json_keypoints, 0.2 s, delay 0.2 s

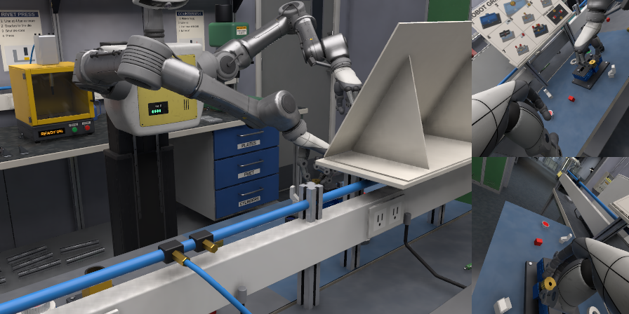R 632 144 87, -1 0 -100, 49 87 0, 17, tips 16 35 134, 26 67 135, 7 68 135, -11 47 60. L 501 419 213, 0 0 -100, -94 34 0, 12, tips 16 -31 122, 18 -71 123, 7 -47 80, -11 -43 71. Camera 1452 -762 501, -76 59 -27, 62 79 -2
{"right": {"points": [633.1, 144.2, 207.3, 623.2, 128.2, 87.4, 641.1, 160.2, 87.3], "thumb": [16.0, 34.9, 133.8], "index": [26.1, 67.1, 134.8], "middle": [6.8, 68.5, 134.6], "ring": [-10.8, 46.7, 60.4]}, "left": {"points": [500.6, 419.6, 333.3, 485.8, 425.0, 213.3, 515.9, 414.0, 213.4], "thumb": [16.4, -30.9, 122.4], "index": [17.7, -71.4, 123.5], "middle": [6.6, -46.8, 80.1], "ring": [-10.7, -43.1, 70.8]}}

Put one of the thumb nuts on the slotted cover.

{"right": {"points": [632.7, 144.2, 206.1, 621.6, 142.3, 86.1, 642.9, 147.5, 86.1], "thumb": [12.0, 46.9, 129.8], "index": [25.0, 61.9, 133.2], "middle": [7.2, 63.0, 132.4], "ring": [-10.8, 46.1, 60.5]}, "left": {"points": [500.6, 418.5, 333.2, 485.8, 423.9, 213.2, 515.8, 412.9, 213.2], "thumb": [16.5, -30.5, 122.3], "index": [17.5, -71.3, 123.5], "middle": [6.2, -47.4, 80.0], "ring": [-10.8, -43.1, 70.4]}}
